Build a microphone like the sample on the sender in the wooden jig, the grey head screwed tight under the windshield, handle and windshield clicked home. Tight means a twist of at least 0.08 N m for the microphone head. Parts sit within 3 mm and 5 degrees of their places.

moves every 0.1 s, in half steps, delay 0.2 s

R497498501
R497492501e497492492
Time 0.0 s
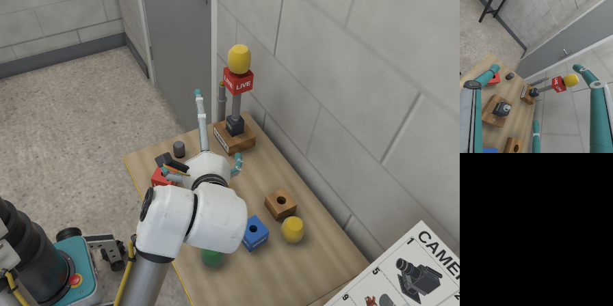C551 R486649379486542590585458532175t500404700i583548700m417548700e443680270

R497482501e496472482
R496466500501500498500e494450472
R496452500e493432470
R495442502e496422471
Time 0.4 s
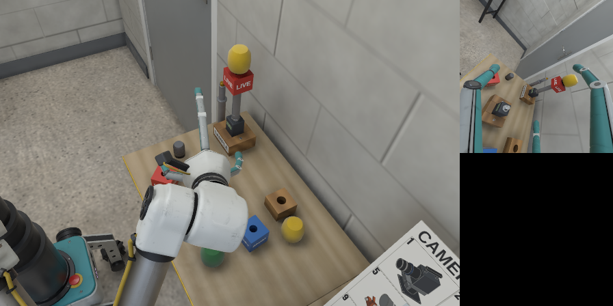C551 R486647379487542590585458532175t500404700i583548700m417548700e443675267

R496438503e498422477
R497440501e497428483
R497446501e494434486
R497448501e493438487
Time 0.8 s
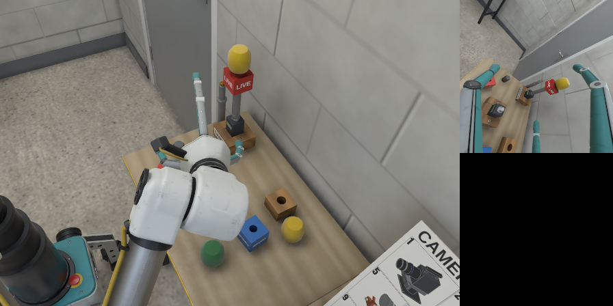C551 R486637379486541590585458532175t500404700i583548700m417548700e443662263

R496452503e492442489
R497450501e493442492
R499450502e494440490
R499448502e496440491
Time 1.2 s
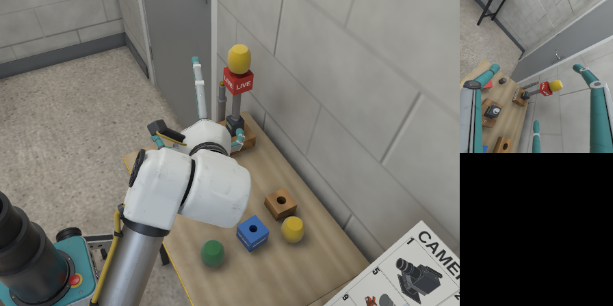C551 R486628379487541590585458532175t500404700i583548700m417548700e442651261

R496450503e496440491
R497450501e496440491
R497452501e496442491
R497454501e496444491
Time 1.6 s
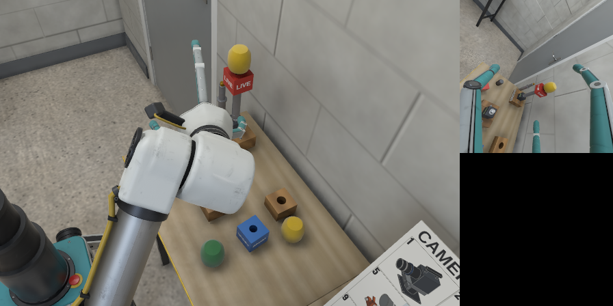C551 R486619379487541590585458532175t500404700i583548700m417548700e441640260

R498454504e496444491
R499458502e494444490
R497466501e489448490
Re489464490
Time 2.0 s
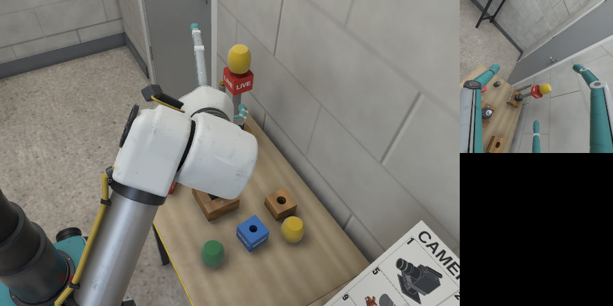C551 R486611379487541590585458532175t500404700i583548700m417548700e441629258

hold
R496498503499500502500
hold
hold
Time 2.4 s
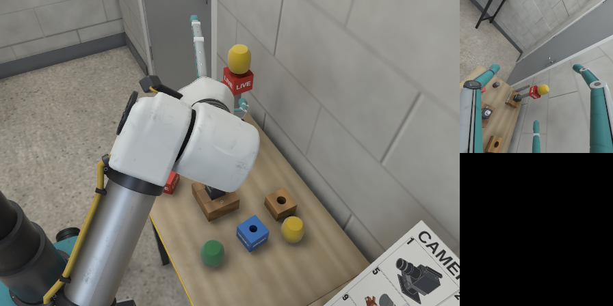C551 R486610379486541590585458532175t500404700i583548700m417548700e440625257

hold
R484494519t500501500i499499500m501499500
R470494538t500507500i494497500m506497500
R451494567t500512500i490494500m510494500
R437494587t500511500i490495500m510495500
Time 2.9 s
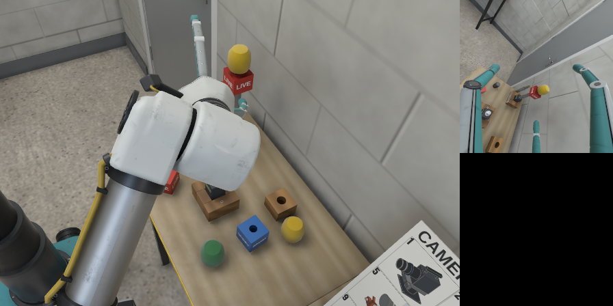C551 R485609381486542590585458532175t500405700i582547700m418547700e441625258

R421494608t500511500i491495500m509495500
R414498623t500511500i491495500m510495500e534532566
R420512634501502498500t500511500i491494500m509494500e536546589
R434526632500502496500t500511500i491494500m509494500e530554600
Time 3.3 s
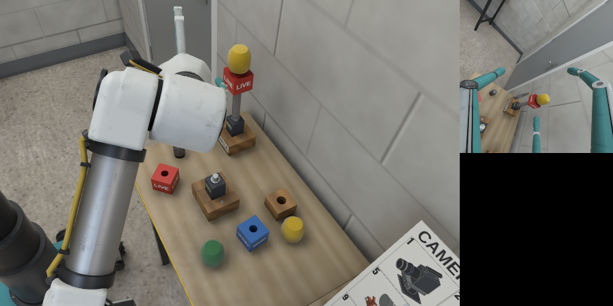C551 R474609396486542590585459533147t500421700i569540700m431540700e446628266

R457526599497504492500t500511500i491494500m509494500e519542579
R478518558497504487500t500511500i490495500m510495500
R491512527496506487500t500511500i490495500m510495500
R496510518496506485500t500511500i490495500m510495500
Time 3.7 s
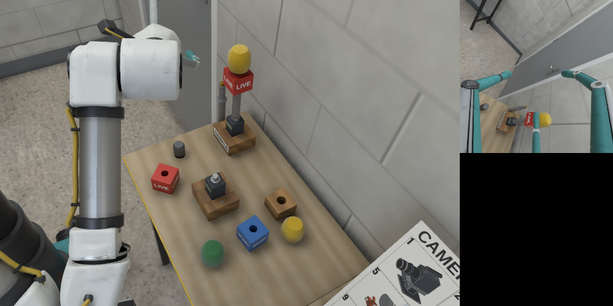C551 R464613417488543589584456532118t500436700i557532700m443532700e451636282

R498510517494506486500t500511500i490494500m510494500
R497510519494504486500t500512500i490494500m510494500
R496510521494504486500t500512500i490494500m510494500
R496510521495506484500t500501500i496498500m504498500
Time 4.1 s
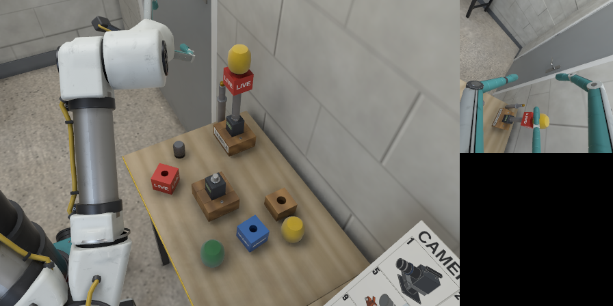C551 R464616420495547588581450531088t500450700i544526700m456526700e452637285

R496510521495506484500t500509498i488493498m512493498e497514523
R495506524496504482500t500503500i498499500m502499500e472560573
R496508522495504484500t500501500i499499500m501499500e429610637
R498522530484510474500t500512498i485491497m515491497e417614680
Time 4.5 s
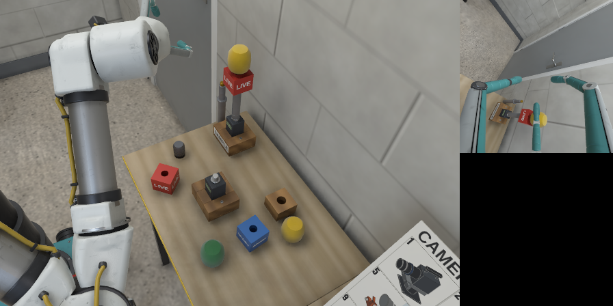C551 R465618423502550587577444530064t500461699i533519699m468519699e452641292

R505540543465518454500t500501500i499499500m501499500e459558658
R511550555444522438500e522490630
R521556562428520433500e567442616
R531560563419514444500
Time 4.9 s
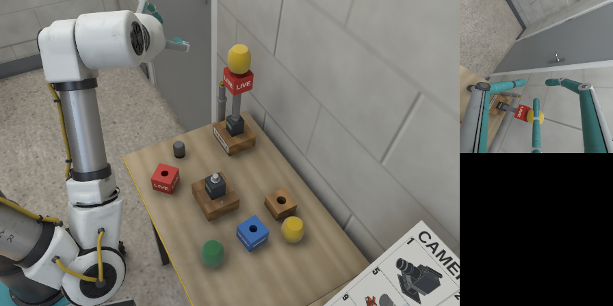C551 R466624429518558579567433534052t500466699i527516698m473516698e444653320

R539568564410508457500
R546570565406500478500e579372624
R552574566410494497500e579348611
R559576561419488515500e567344594
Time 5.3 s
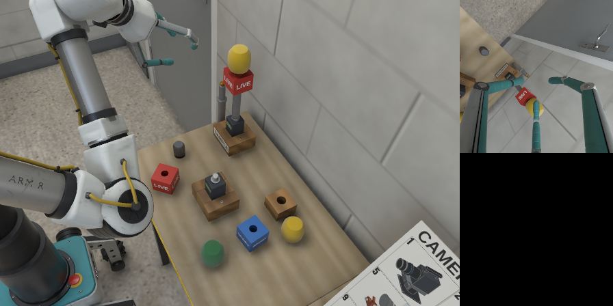C551 R474637438545579542548439563063t500462699i533519699m468519699e457637344

R565580557434484534500e545358580
R565584557449480544500e525370575
R563582554470484538500e509400563
R556578548487490527500e491446554
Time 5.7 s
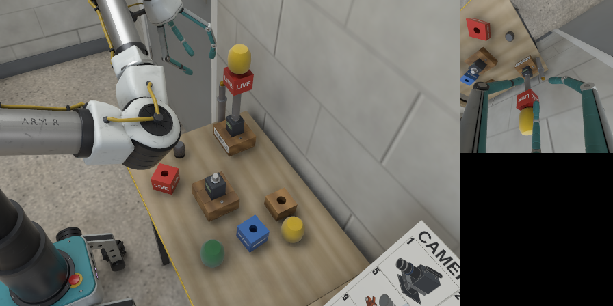C551 R484652446535593502546481587063t500462699i533519699m468519699e466610360

R541564538497494514500e484484537
R526550529
R512530517
hold
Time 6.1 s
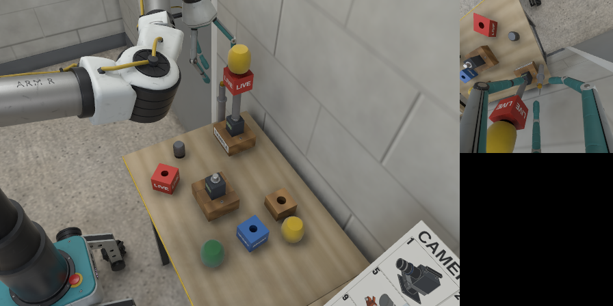C551 R494666453521597492542498591063t500462699i533519699m468519699e464603369

hold
hold
hold
hold
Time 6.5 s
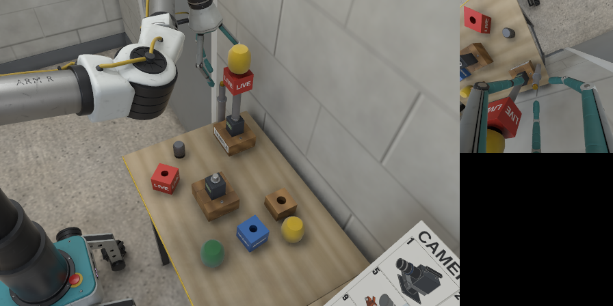C551 R495668455521598494542497591063t500462699i533519699m468519699e463604369

R495498502
R492496503
hold
hold
hold
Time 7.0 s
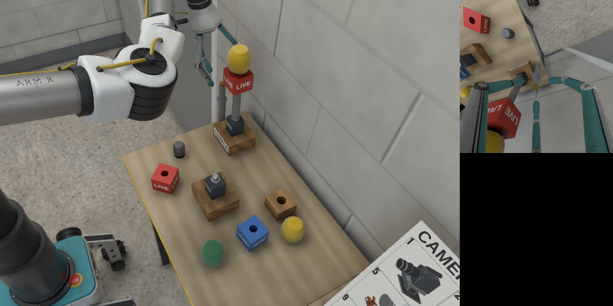C551 R494668455521598494542497591063t500462699i533519699m468519699e463604369

R503514499t500502500i499499500m501499500
R505530498t500505500i496498500m504498500
R509550496501502503500
R511560496t500505500i496498500m504498500
R512562495t500505500i496498500m504498500
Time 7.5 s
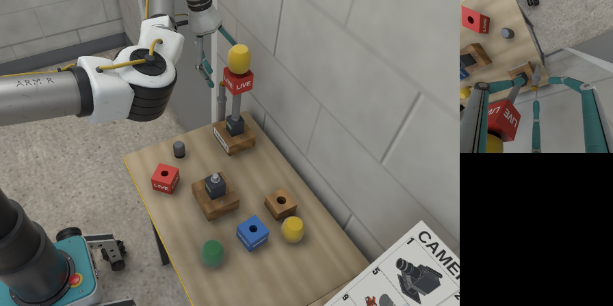C551 R495672455520598494542497591057t500466699i531517699m470517699e463606369

R511556496i496498500m504498500
R508544497i497498499m503498499
R503532499t500508498i489494497m510494497
R500518500t500502500i497499500m503498500
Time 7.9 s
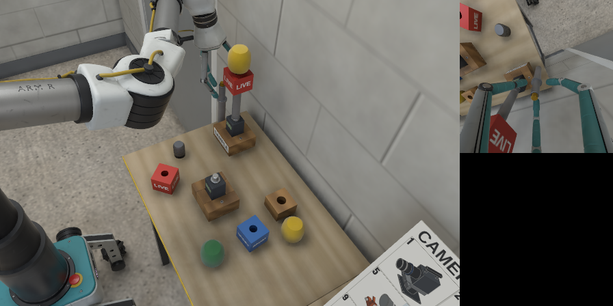C551 R497682454519598494543497590046t500471699i526515699m474515699e461610369

Rt500507499i492496499m508495499
Rt500496501i505503502m495503502
hold
hold
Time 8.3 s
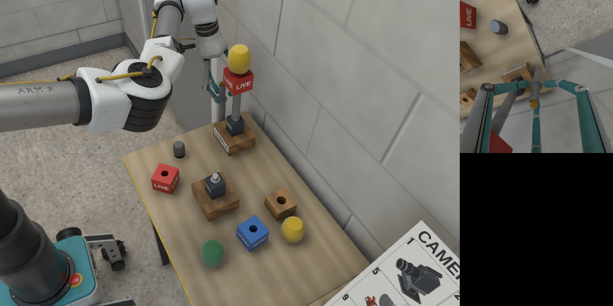C551 R498686454519598494543497590031t500477699i518511698m482510698e460611369

hold
hold
R498496499
hold
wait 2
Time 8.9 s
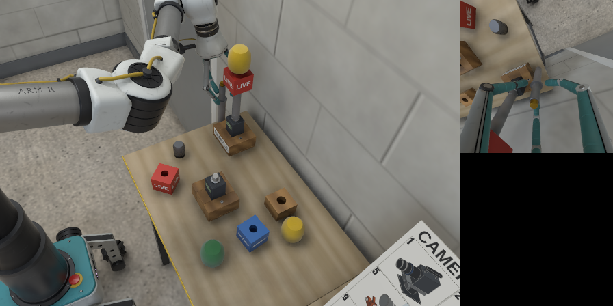C551 R498686454519598494543497590043t500472699i524514700m476514700e460611369

Rt500502500i498498500m503499500
Rt500508500i493495500m507496500
Rt500511500i490494500m510494500
Rt500512500i489494500m510494500
Rt500502500i496498499m503498499
Rt500507498i491495497m509495497
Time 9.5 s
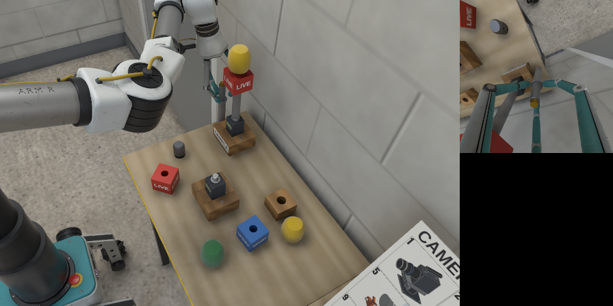C551 R498686454519598494543497590024t500482699i516509700m484509700e460611369

R498496499t500507497i490494496m509494496
R498482499t500509497i489494496m511494496
R495464497t500509497i488493496m511493496
R482442491t500510497i487492495m513492495
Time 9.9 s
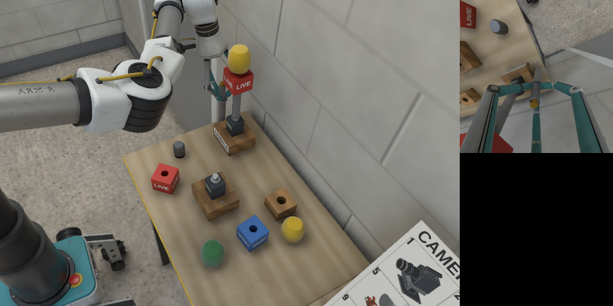C551 R498686454519598494543497590015t500486699i512507699m488507698e461611369

R462428481t500511497i486491495m514491495e525480472
R434422462t500512496i485491494m515491494e530488453
R410422448t500513495i484490493m517490493e534490441
R388428433t500514495i482490492m518490492e542472434
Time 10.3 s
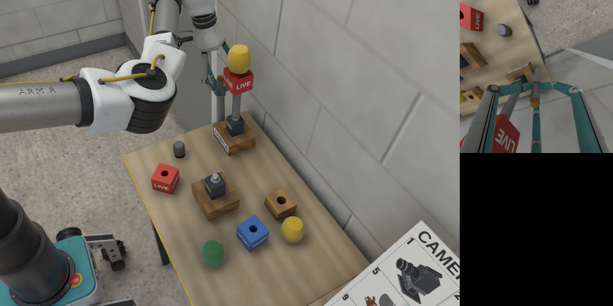C551 R495676451520598495543497590014t500486699i511507699m489507699e465609363

R378434426499502502500t500515495i481489492m519488492e549438433
R374438417497512501500t500515495i479488491m520487491e550402440
R380440409497528501500e544376453
R406442393496554503500e538362445
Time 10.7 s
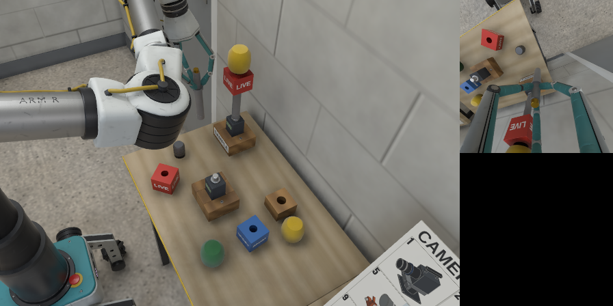C551 R476664440520598495543495590014t500487698i511507699m489507698e473600351

R443442377498578504500e531372433
R499448372498596504500e527410406
R548456372498602504500e520450392
R592468383498604504500e514478386
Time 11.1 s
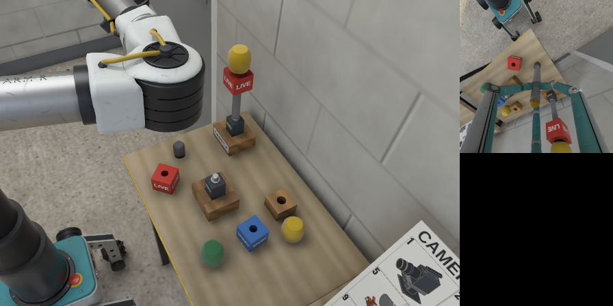C551 R461654420518598489570495571013t500486698i511507699m489507698e479579340

R613478393498600504500e508490390
R620484403497592501500
R613492413498576499500
R596502425498552499500
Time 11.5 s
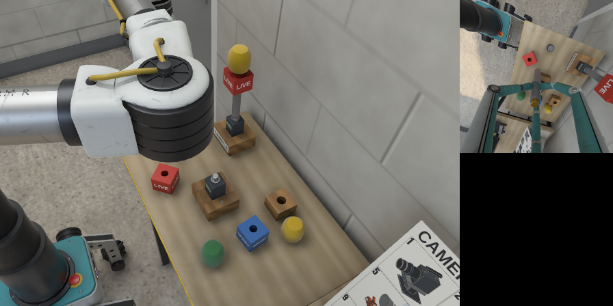C551 R476649399506598481599497517013t500487698i510507699m489507698e481576320

R575512439498528499500
R545522460
R520528479
R504522493m521488491
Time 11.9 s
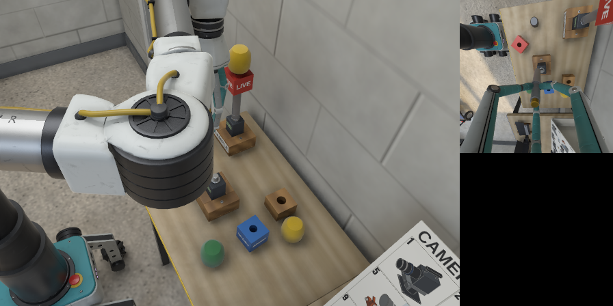C551 R493650386499598479599498487013t500487698i510507699m489507698e481577310

hold
R497498501501500498500
R497496501
hold
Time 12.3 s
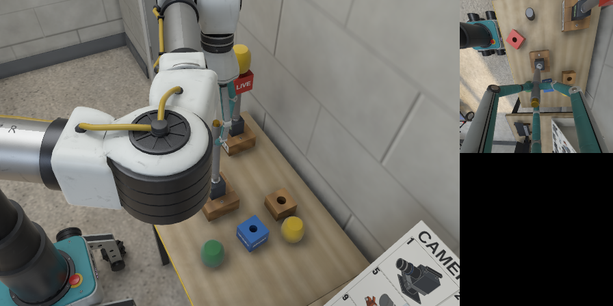C551 R495654384500598479599497486013t500487698i511507699m489507698e480579309

hold
R497498501501500498500
R497498501505500498500
R496500498508500497500
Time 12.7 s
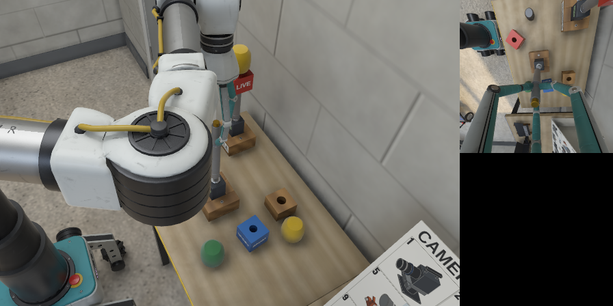C551 R495654384500598480599497486013t500487698i511507699m489507698e480579308

R496500498512500499500
R496500500510500498500
hold
R496500503
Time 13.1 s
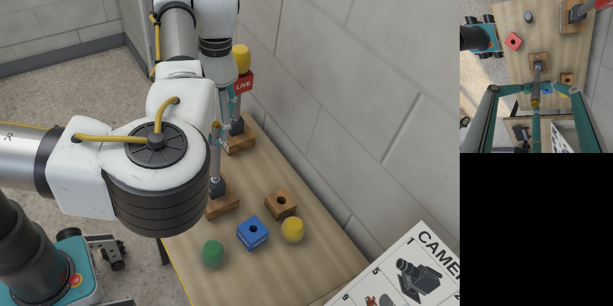C551 R495655384501599485599497486013t500487698i510507699m489507698e480580304

R496504503
R497508501
R497510501
R497508501
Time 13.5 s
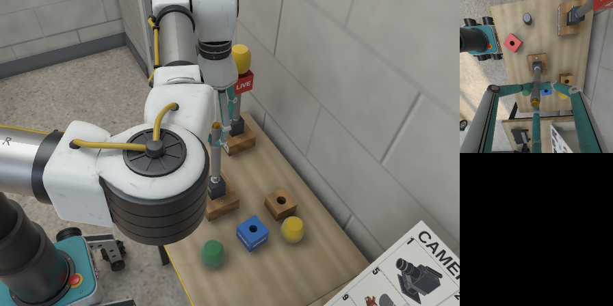C551 R495656384502599486599496486013t500487698i510507699m489507698e480580304

R497508501
R497508501
R496510500
R497510501e500500496
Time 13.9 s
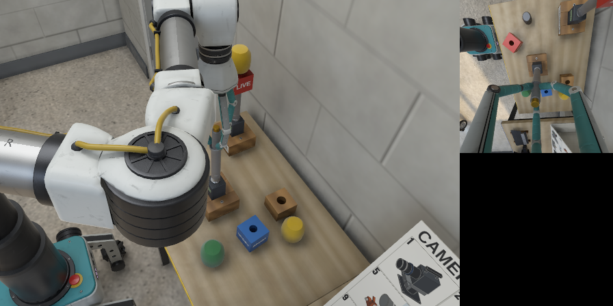C551 R495658384502599486599496486013t500487698i511507699m489507698e480581304

R496510503t500514495i480487490m522488490
R496508503
R497508501
R497508501
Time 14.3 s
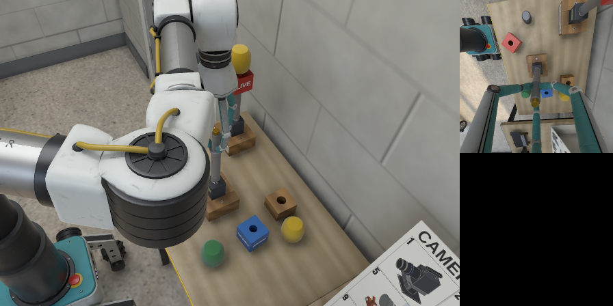C551 R495660384502599486599496486013t500486698i511506699m489507698e480582304

R497510501
R497512501
hold
hold
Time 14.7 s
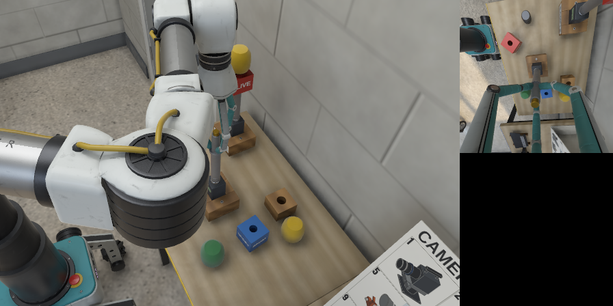C551 R495661384502599486599496486013t500486698i510506698m489507698e480582304

Rt500494500i506503500m494503500
Rt500488503i505503499m495503499
Rt500488503
R496504500t500487503i508505502m495503500
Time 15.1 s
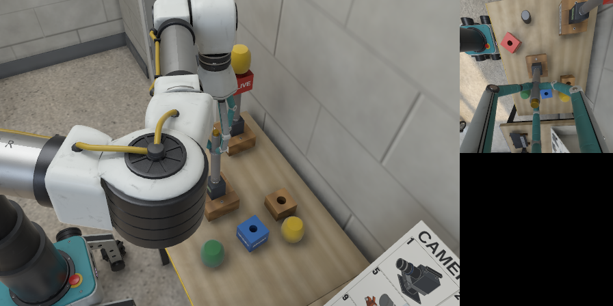C551 R495662384502599486599496486020t500481699i511506696m486508698e480583304

Rt500487502i511506503m498501501
Rt500487502
Rt500487501i509503503m501499501
Rt500489500i508501502
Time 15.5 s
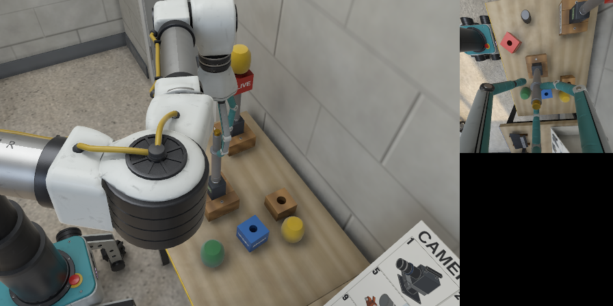C551 R495662384502599486599496486037t500463703i514509696m482510698e480583304

Rt500490500i506499503
Rt500490499i505498502
Rt500491499i502498502
Rt500492499i502500502
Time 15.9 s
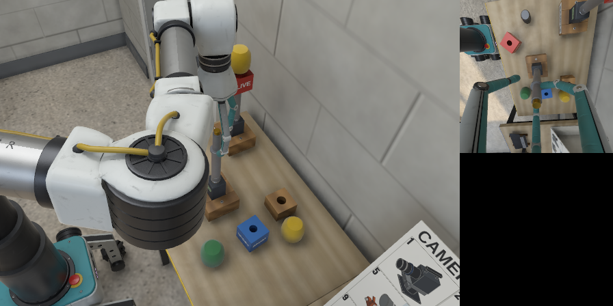C551 R495662384502599486599496486045t500449703i514506696m483510699e480583304

Rt500491499i501502503
Rt500492499i502504503
Rt500492498i505506503
R496498500i508508503
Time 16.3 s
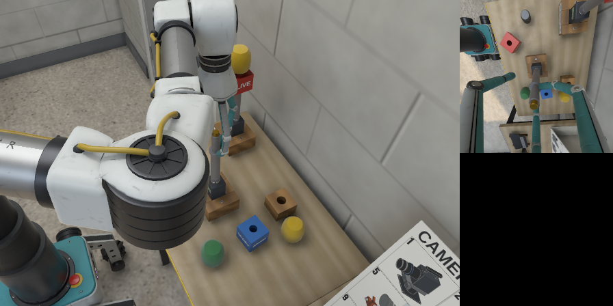C551 R495662384502599486599496486051t500437701i511506696m483510699e480583304

R498480499i510508503
R500454500498500499500i510506503
R502422501496502494500i506501502
R487412503496504482500t500498500i499497500
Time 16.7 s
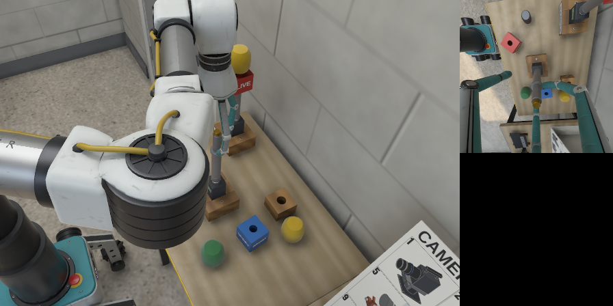C551 R495659384502599486599496486062t500432700i520514699m483510699e480582304

R450436506498506463500t500497500i496496500m500500501
R416482507507508450500t500497500e498492490
R397546505529506445500e491538455
R402594500553504457500t500499500e477574417
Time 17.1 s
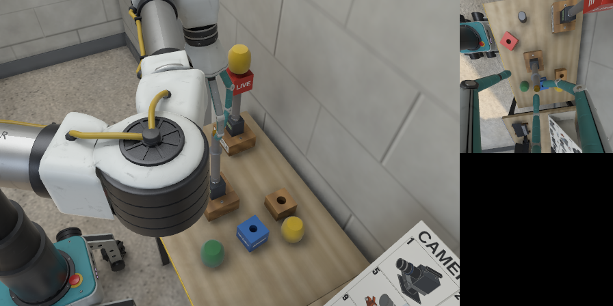C551 R490648385520597485596478483061t500430700i518510700m483510699e480576304

R413626495575500479500e449604356
R428630491583496503500
R443630489578494528500
R453622490563490540500
